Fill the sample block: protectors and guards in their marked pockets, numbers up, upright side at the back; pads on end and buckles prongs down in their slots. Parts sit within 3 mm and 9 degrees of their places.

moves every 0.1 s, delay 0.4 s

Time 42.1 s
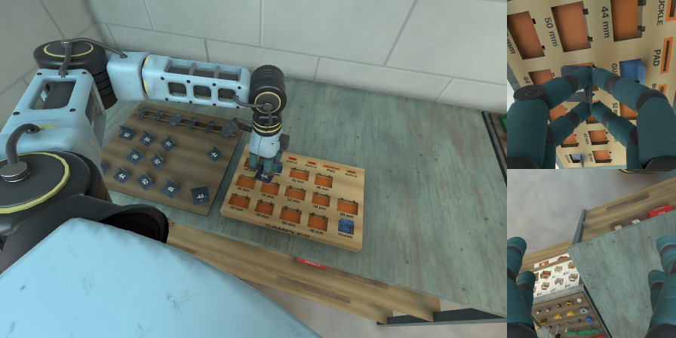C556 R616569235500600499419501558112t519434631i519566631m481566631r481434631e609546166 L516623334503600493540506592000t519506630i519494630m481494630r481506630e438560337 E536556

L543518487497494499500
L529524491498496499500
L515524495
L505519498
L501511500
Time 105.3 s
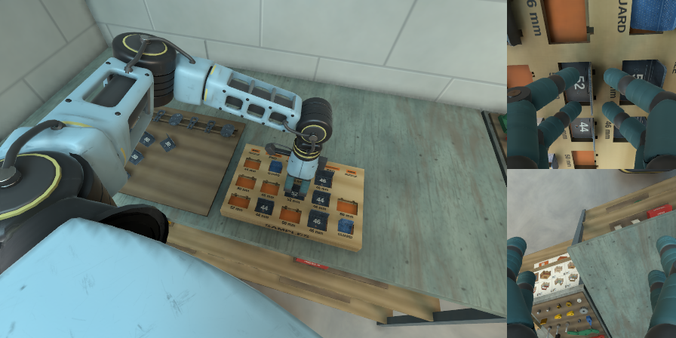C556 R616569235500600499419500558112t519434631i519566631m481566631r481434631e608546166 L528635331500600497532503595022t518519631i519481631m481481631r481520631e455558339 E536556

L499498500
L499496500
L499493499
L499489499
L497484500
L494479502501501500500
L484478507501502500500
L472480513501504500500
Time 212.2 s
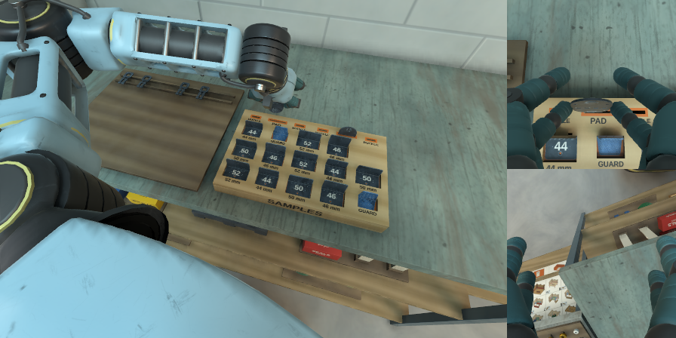C556 R616569235500600499419501558112t519434631i519566631m481566631r481434631e608546166 L515592363517577562596500473037t519527631i519473631m481473631r481527631e429545335 E536556

hold
hold
Lr500497500
hold
L498499500
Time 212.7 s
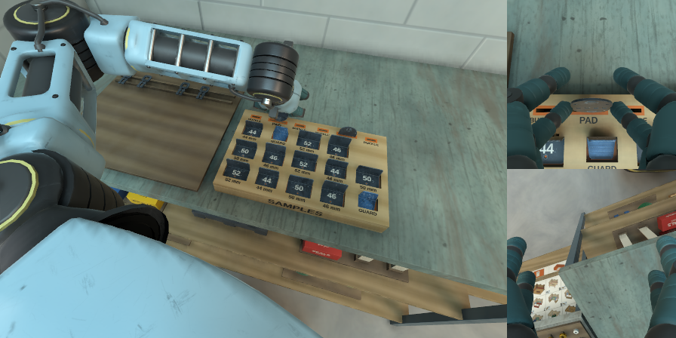C556 R616569235500600499419500558112t519434631i519566631m481566631r481434631e609546166 L516595362518577562596500472037t519527631i519473631m481473631r481527631e430545336 E536556

hold
Lr500498499
hold
hold
L498500499502501499500
L498500498503501498500
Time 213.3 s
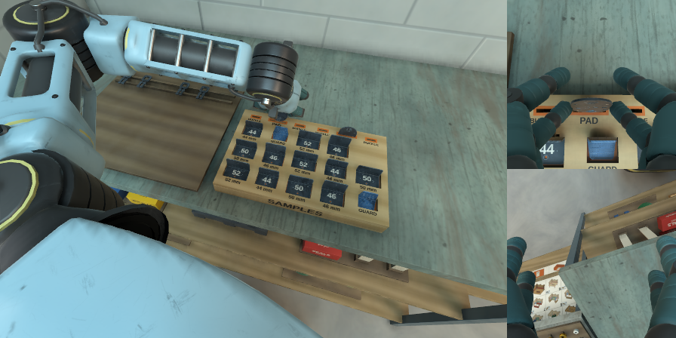C556 R616569235500600499419500558112t519434631i519566631m481566631r481434631e609546166 L516595362518577562596500472037t519527631i519473631m481473631r481526631e430545336 E536556

L498501498503501498500m500503500
L499502498502501499500
L499503499
hold
L499502499
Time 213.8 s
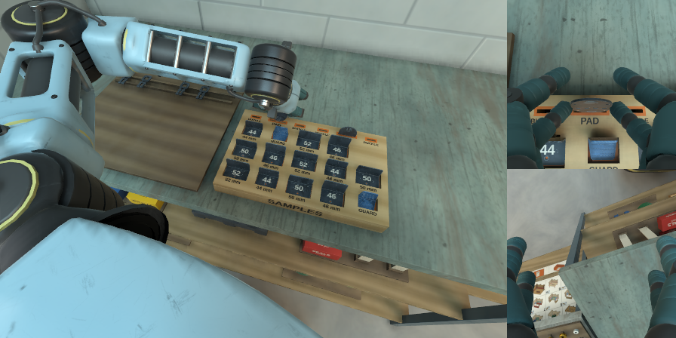C556 R616569235500600499419500558112t519434631i519566631m481566631r481434631e609546166 L515595362519575563596499472037t519527631i519473631m481473631r481527631e429546335 E536556

L499502499
Lr500498500
hold
Lm500502499
hold
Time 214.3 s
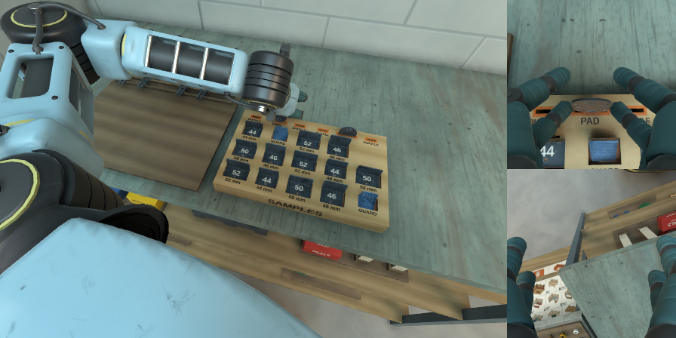C556 R616569235500600499419500558112t519434631i519566631m481566631r481434631e609546166 L515596362520575564596499471037t519527631i519473631m481473631r481527631e429546335 E536556

hold
L499500500
hold
L499500500500500499500
L497501500500499494500
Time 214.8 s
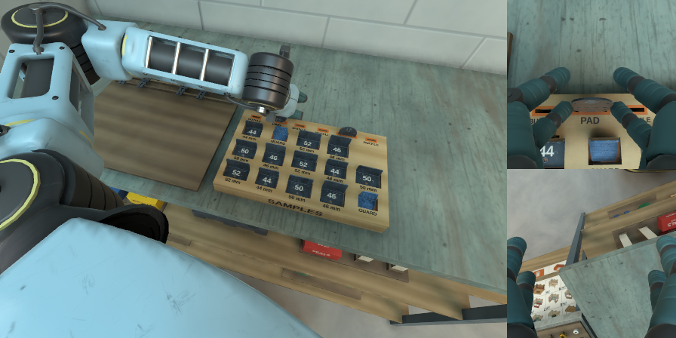C556 R616569235500600499419500558112t519434631i519566631m481566631r481434631e609546166 L515596362520575564596499471037t519527631i519473631m481474631r481527631e429546335 E536556

L495502500500498489500
L494503499502498488500
L495503498505499490500
L497503496507500493500m500501500
L497503496507500496500
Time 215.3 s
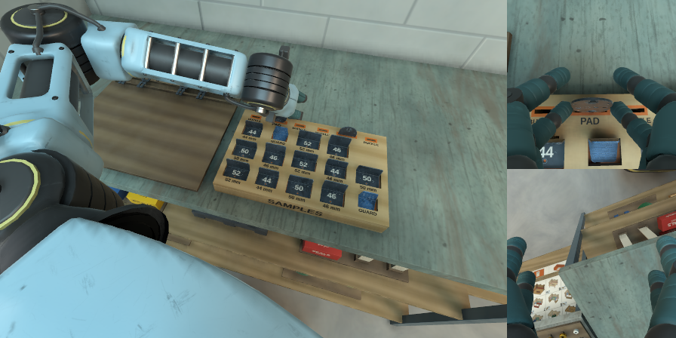C556 R616569235500600499419500558112t519434631i519566631m481566631r481434631e608546166 L515596362523574564596495472037t519527631i519473631m481474631r481527631e427547334 E536556

L497502497506500497500
L496501498
L496501499
L497501499
L499502500498501503500r500497499
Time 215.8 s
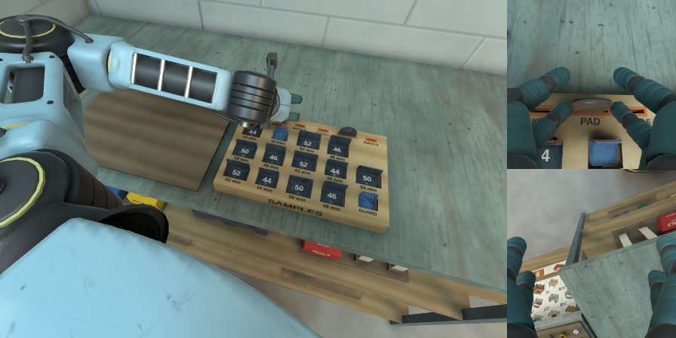C556 R616569235500600499419500558112t519434631i519566631m481566631r481434631e609546166 L514597361529566569595488472037t519527631i519473631m481473631r481527631e423549332 E536556

L501503500495501506500
L503503500496501509500
Re500500502 L505504499499500511500e522494510
L504503499501500510500
hold
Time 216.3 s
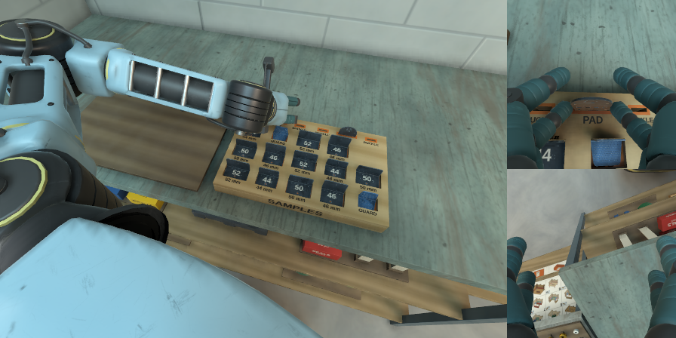C556 R616569235500600499419500558112t519434631i519566631m481566631r481434631e609546166 L513598361529566569595488471037t519527631i519473631m481473631r481527631e423550332 E536556

hold
L499500499r500498500
hold
hold
hold
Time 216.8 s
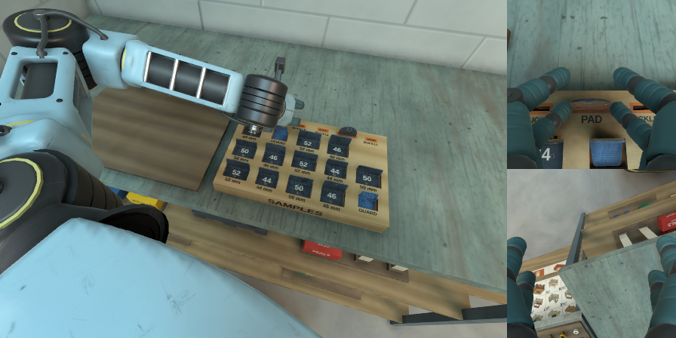C556 R616569235500600499419500558112t519434631i519566631m481566631r481434631e608546166 L515599361521570568596499471037t519527631i519473631m481473631r481526631e428548335 E536556

hold
Lt500506500i500494500m500495500r500505500
Lm500494500r500506500
Li500494500m500493500r500507500
Lm500496500r500504500
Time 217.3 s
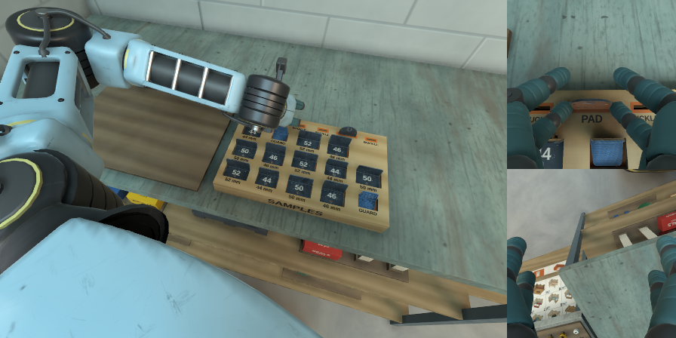C556 R616569235500600499419500558112t519434631i519566631m481566631r481434631e609546166 L515599361521570568596500471037t519527631i519473631m481473631r481526631e429548335 E536556

hold
hold
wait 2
L499498499
L499495499
L499491500
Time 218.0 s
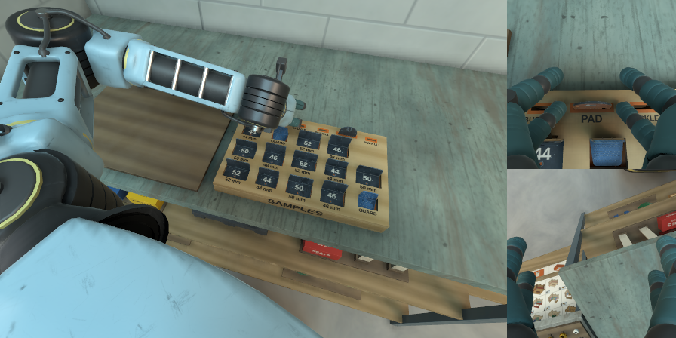C556 R616569235500600499419500558112t519434631i519566631m481566631r481434631e609546166 L515599361521570568596500471049t519533631i519467631m481467631r481533631e429548335 E536556

L498486501
L496482503499500500500
L488481508496500501500
L478482515493500502500
L466486523489500503500
L457490529486501504500
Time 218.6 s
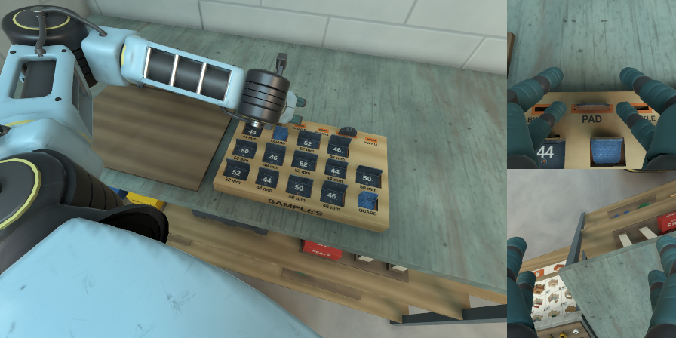C556 R616569235500600499419500558112t519434631i519566631m481566631r481434631e609546166 L514595361521570568596499471049t519533631i519467631m481467631r481533631e428547335 E536556

L450494535484501505500
L446496537483501505500
L444498539482500505500
L443499539482500506500
L444500539482500506500
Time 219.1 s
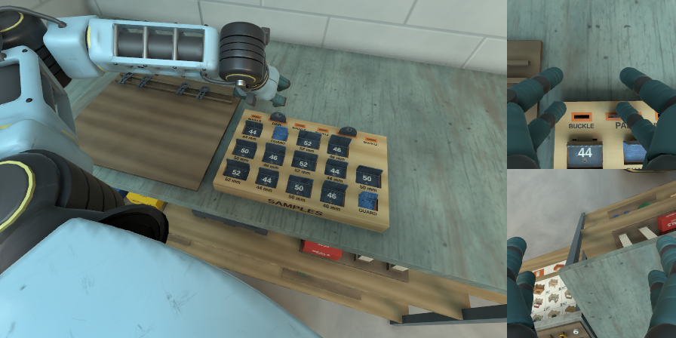C556 R616569235500600500419500558112t519434631i519566631m481566631r481434631e609546166 L501591370517581557596500471049t519533631i519467631m481467631r481533631e416546328 E536556

L444503538482500506500
L448509536483500505500
L453516532485501505500
L464522524489501504500
L475525516492500503500
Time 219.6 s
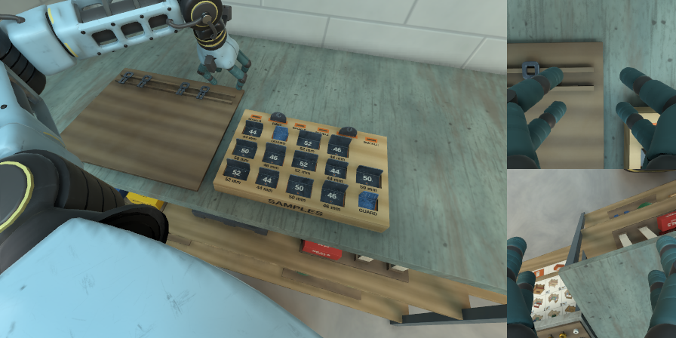C556 R616569235500600500419500558112t519434631i519566631m481566631r481434631e609546166 L479591386511593534596500470049t519533631i519467631m481467631r481533631e410547324 E536556

L486523509e506500504
L493517504e504499502
L497510501500500501500
hold
hold
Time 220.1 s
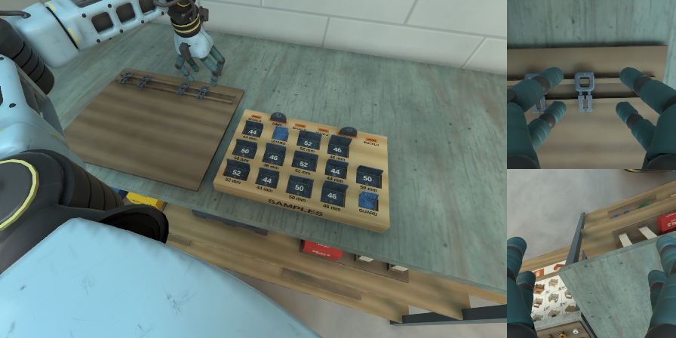C556 R616569235500600499419501558112t519434631i519566631m481566631r481434631e609546166 L465600395507598518595499470049t519533631i519467631m481467631r481533631e413547326 E536556

hold
hold
hold
hold
hold
L500500498
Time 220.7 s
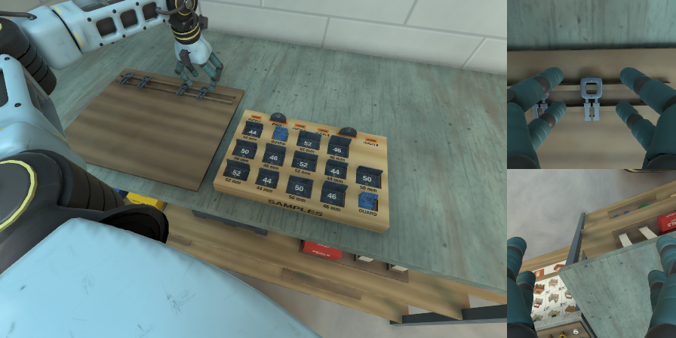C556 R616569235500600499419501558112t519434631i519566631m481566631r481434631e609546166 L464603395506598518595500470049t519533631i519467631m481467631r481533631e413547326 E536556

hold
hold
L500499499
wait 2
L500504500500499500500
L499508500500497500500
L499511499
L499511499
L500509499
L500507499
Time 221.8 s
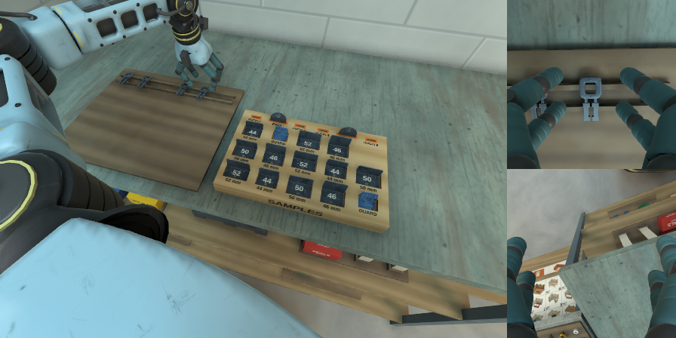C556 R616569235500600499419501558112t519434631i519566631m481566631r481434631e609546166 L464604395505598518596500472049t519533631i519467631m481467631r481533631e413547326 E536556

hold
hold
hold
hold
Lt500491500i500507500m500508500r500493500
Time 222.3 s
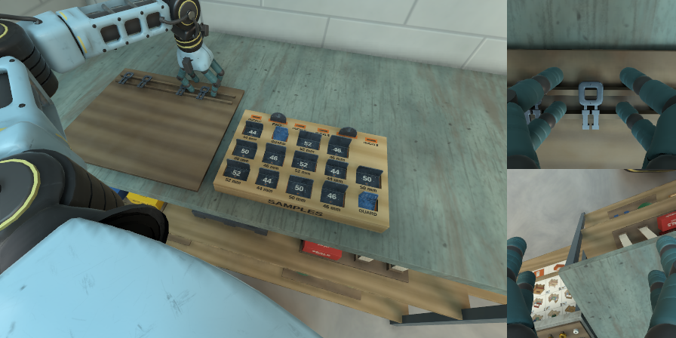C556 R616569235500600499419501558112t519434631i519566631m481566631r481434631e609546166 L465608395505598518596500473049t519533631i519467631m481467631r481533631e413548326 E536556

Lt500490500i500510500m500511501r500489501
Lm500511501r500489501
Li500506500m500511500r500489500
Lm500510499r500491499
Lm500507499
hold
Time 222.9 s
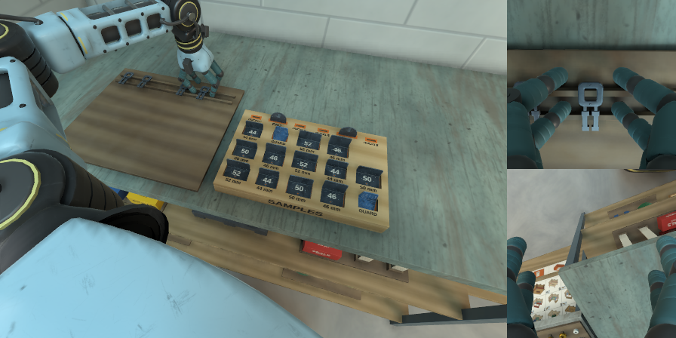C556 R616569235500600499419501558112t519434631i519566631m481566631r481434631e609546166 L465608395505598518596500473032t519523631i519475631m481476632r481523632e413548326 E536556

Lm500504500r500496500
Lm500505499r500494499
Lm500507499r500492499
Lm500508498r500491498
Lm500508497r500491498
Lm500509496r500491497
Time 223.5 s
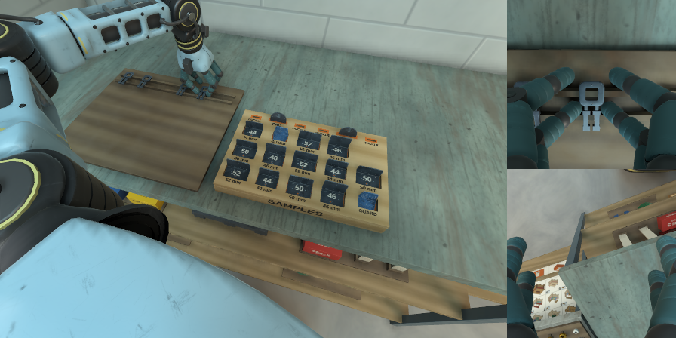C556 R616569235500600499419501558112t519434631i519566631m481566631r481434631e609546166 L465608395505598518596500473029t519523631i519477631m481483632r481517631e413548326 E536556

hold
L499499499501500500500
L499496499506500498500
L499493498511500497500
L500489499517500495500
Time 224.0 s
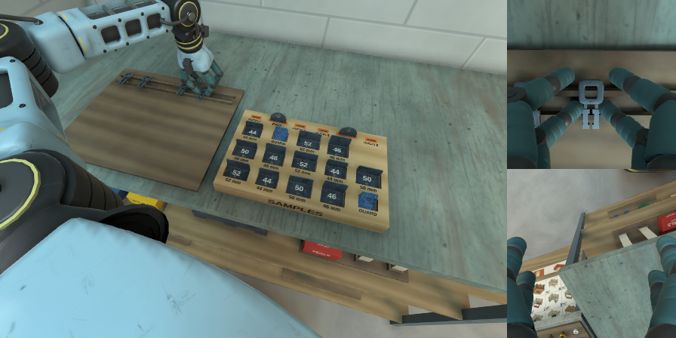C556 R616569235500600499419501558112t519434631i519566631m481566631r481434631e609546166 L465608395505598518596500473029t519523631i519477631m481484631r481515632e413548326 E536556

L500486500521500494500
L500486503524500493500
L501488504524500493500
L502491504525500493500
L502494503525500493500
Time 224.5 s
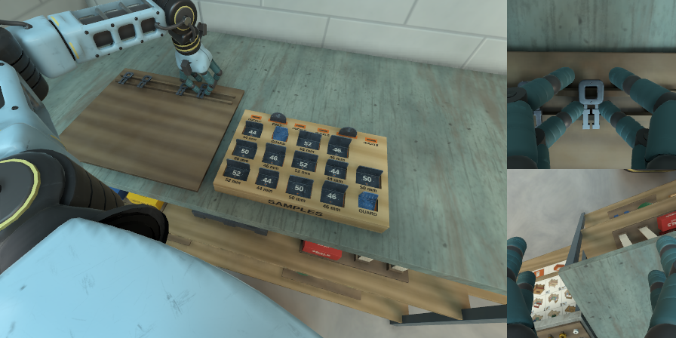C556 R616569235500600499419501558112t519434631i519566631m481566631r481434631e609546166 L465605396509594533596500473029t519523631i519477631m481485631r481515632e407549321 E536556

L500497500525501493500
L499500497524501492500e484506477
L498502494524501492500
L498505491524501493500
L499506491519501494500
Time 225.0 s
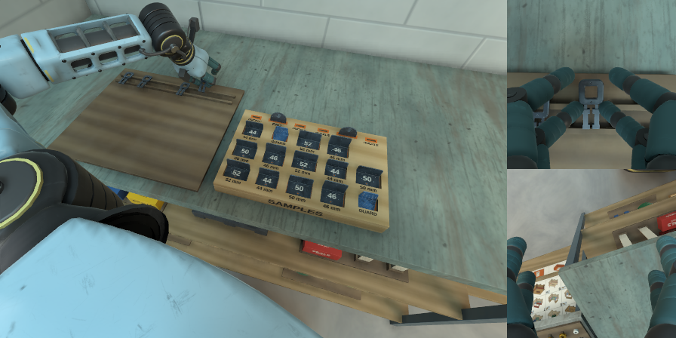C556 R616569235500600499419500558112t519434631i519566631m481566631r481434631e609546166 L465602398516578560596501473029t519523631i519477631m481485631r481515632e400550313 E536556

L499506490513501496500
L499504490e495507489
L498502490e495508490
L498499492498500501500e496505493
L498497494493500502500e499501498
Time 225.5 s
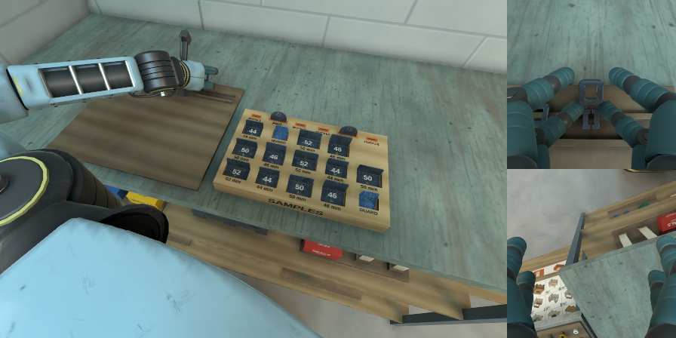C556 R616568235500600499419500558112t519434631i519566631m481566631r481434631e609546167 L465602397523554581596500473029t519523631i519477631m481485631r481515632e395551305 E536556

L498496495489500503500e500498501
L498497495487500503500e502499503
L499497495487500504500e502497505
L499498495487500504500
L499499495490500503500
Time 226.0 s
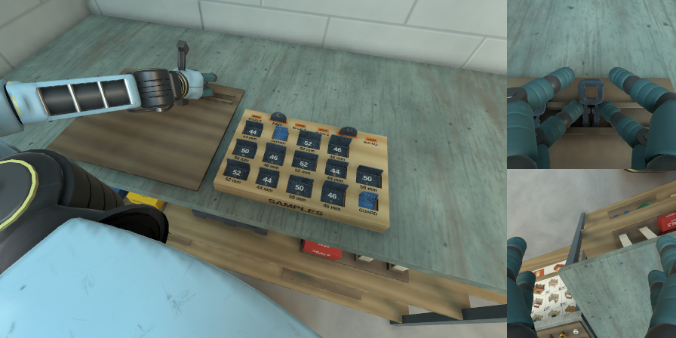C556 R616569235500600499419501558112t519434631i519566631m481566631r481434631e609546167 L464602394523556580596500473029t519523631i519477631m481485631r481515632e394553303 E536556

L499499496493500502500
L499499497
L499498498
L500491498
L501483499
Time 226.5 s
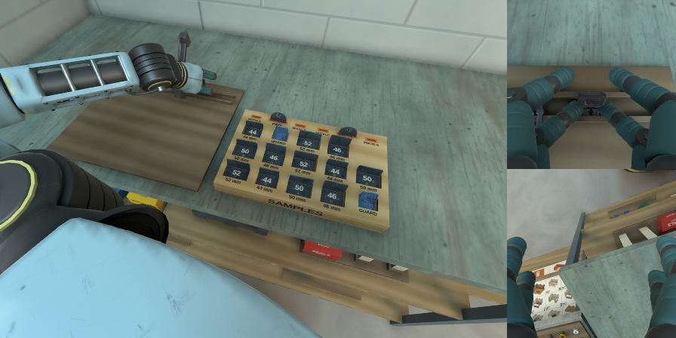C556 R616569235500600499419501558112t519434631i519566631m481566631r481434631e609546166 L464602392520568571596500473029t519523631i519477631m481485631r481515632e395552305 E536556

L505473498499500500500
L512467496
L525468491498501501500
L538473486497501503500
L551482480496501504500
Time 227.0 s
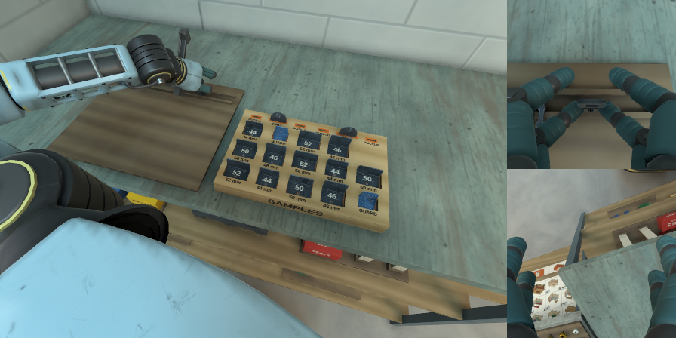C556 R616569235500600499419501558112t519434631i519566631m481566631r481434631e609546166 L464599391519570569596500473029t519523631i519477631m481485631r481515632e395552305 E536556

L559490476495501504500
L563495474495501504500
L565498473495501504500
L566499472495501504500e554487543
L566499472494501504500e559485540
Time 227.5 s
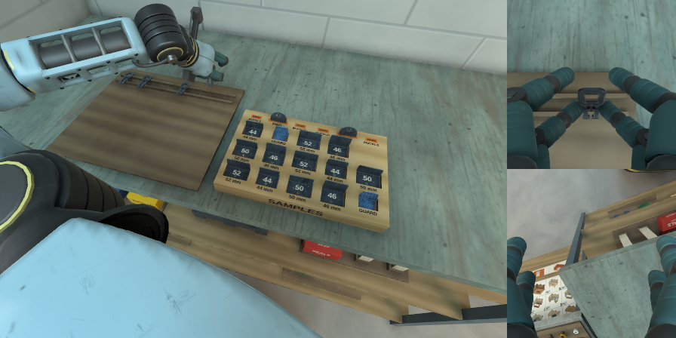C556 R616569236500600499419501558112t519434631i519566631m481566631r481434631e609546167 L477589387518573566596502472029t519523631i519477631m481485631r481515632e401549315 E536556

L566499472494501504500e562483535
L565499472494501504500
L565499472495501504500
L566498472495501504500
L566499472495501504500
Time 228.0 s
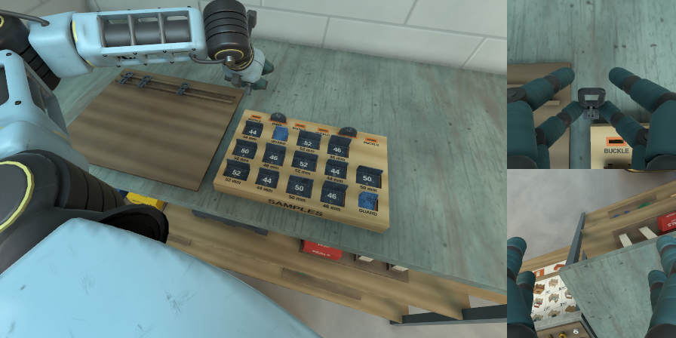C556 R616569235500600499419501558112t519434631i519566631m481566631r481434631e609546166 L503589376514579560595505471029t519523631i519477631m481485631r481515632e422544332 E536556

L566499472494502504500
L566499472494502504500
L566499472495502503500
L565499472495501503500
L565500473495501503500
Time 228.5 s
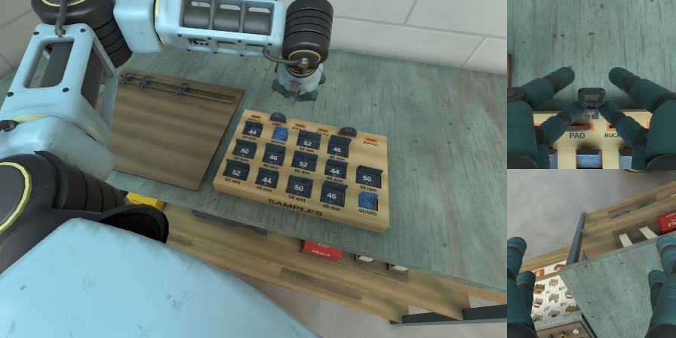C556 R616569235500600499419501558112t519434631i519566631m481566631r481434631e608546166 L532588365509584553595510469029t519523631i519477631m481485631r481515632e451540339 E536556

L561503474495501503500
L555507476496501503500
L542514482497501502500
L529519487498501501500
L516520493
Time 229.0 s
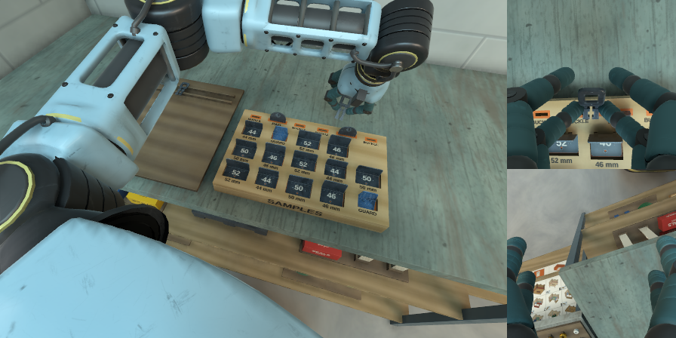C556 R615569235500600499419501558112t519434631i519566631m481566631r481434631e608546166 L558589354504589546594513467029t519523631i519477631m481485631r481515632e479539334 E536556

L507517498
hold
L499505500
hold
hold
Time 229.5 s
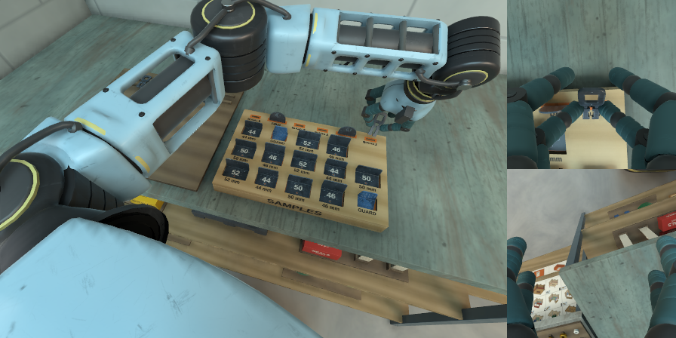C556 R615569235500600499419500558112t519434631i519566631m481566631r481434631e608546166 L570595349502590543593514466029t519523631i519477631m481485631r481515632e492543328 E536556

hold
hold
hold
L498500501
hold
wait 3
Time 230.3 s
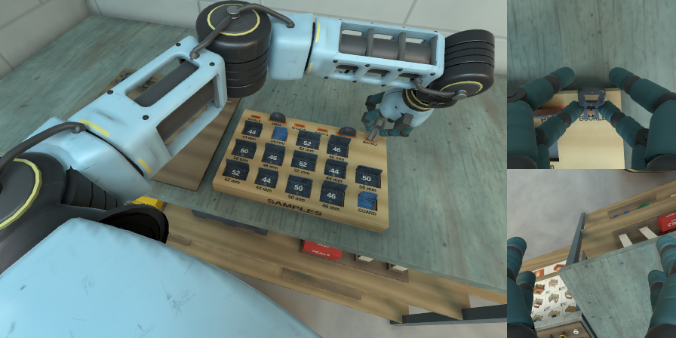C556 R615569235500600499419500558112t519434631i519566631m481566631r481434631e608546166 L571597349503590543593514466029t519523631i519477631m481485631r481515632e492544328 E536556

L498499499504501498500
L498498499508502495500
L497498498511503493500
L497497498511503493500
L498498498508502495500
hold
L499501500502501499500
L499502501
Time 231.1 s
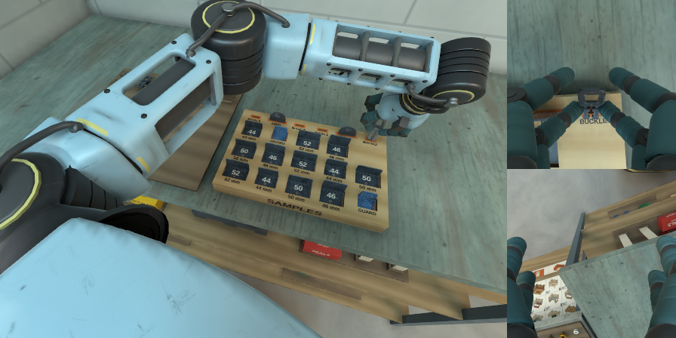C556 R615569235500600499419500558112t519434631i519566631m481566631r481434631e608546166 L570596349508586551593512465029t519523631i519477631m481485631r481515632e489543330 E536556

L499503502
L499503502
L499502503
L499502503
L500501502501499500500
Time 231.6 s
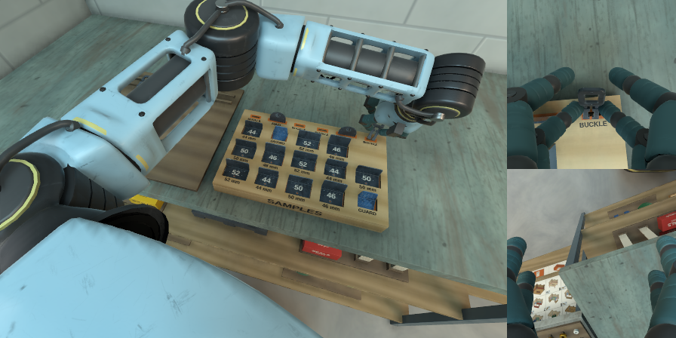C556 R615569235500600499419500558112t519434631i519566631m481566631r481434631e608546166 L570597349512583555593511464029t519523631i519477631m481485631r481515632e489543330 E536556

L500501500503499499500
L500500497508498498500
L499499495512497496500
L498498494514497494500
L496499494513497493500
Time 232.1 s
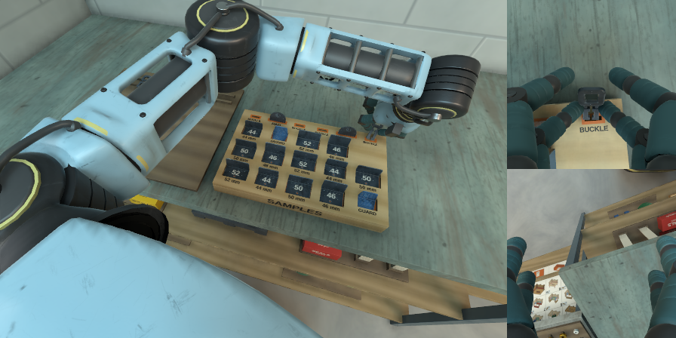C556 R615569235500600499419500558112t519434631i519566631m481566631r481434631e608546166 L571598350511582555593511464029t519523631i519477631m481485631r481515632e489544330 E536556

L495499494513498492500
L495499495512498492500e501496499
L494500494512498490500e499496500
L494500494511499489500e498499501
L494500495508500490500
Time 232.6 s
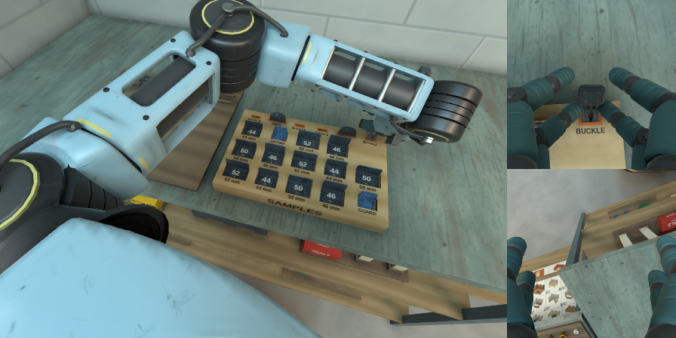C556 R615569235500600499419500558112t519434631i519566631m481566631r481434631e608546166 L571597349514572568595510469029t519523631i519477631m481485631r481515632e490543330 E536556

L494500497504500492500
L496500498
L497500499500500498500
hold
hold
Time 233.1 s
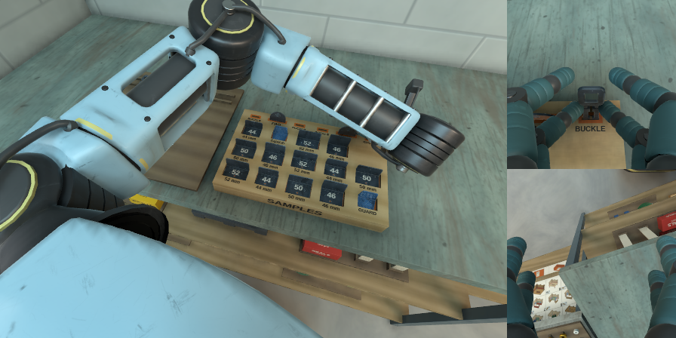C556 R615568235500600500419500558112t519434631i519566631m481566631r481434631e608546167 L569597347523558578596501472029t519523631i519477631m481485631r481515632e488542331 E536556

hold
L499500500496500501500
L499501500491500502500
L499503500488500503500
L499504499488501503500
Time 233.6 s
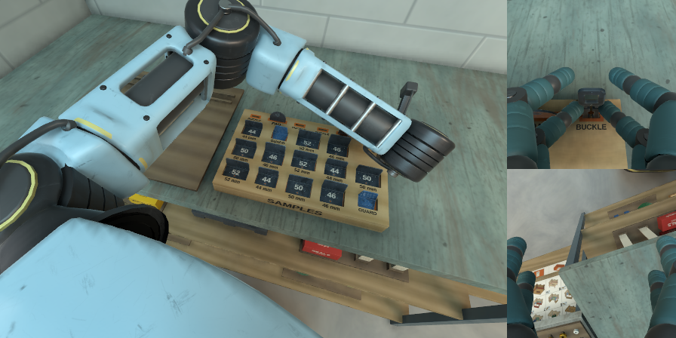C556 R615568235500600499419500558112t519434631i519566631m481566631r481434631e608546166 L568597346524558578596499472029t519523631i519477631m481485631r481515632e488542331 E536556

L499504499491501502500
hold
L498502499497500501500
hold
hold
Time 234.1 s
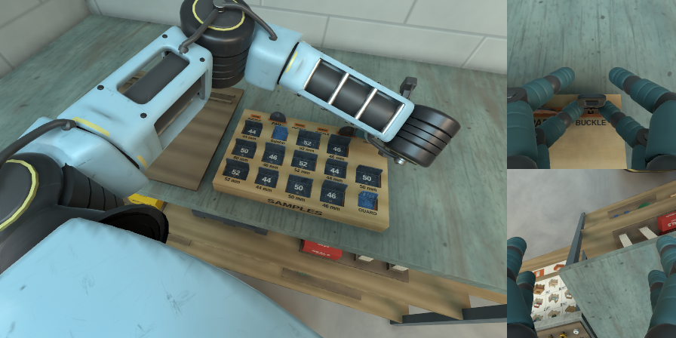C556 R615568235500600499419500558112t519434631i519566631m481566631r481434631e608546166 L569598346522568570596499471029t519523631i519477631m481485631r481515632e486543332 E536556

hold
L499499500m500500501r500500499
Lm500500501r500500499
Lt500501500i500499500m500499500r500501500
Lt500504500i500496500m500498499r500503500
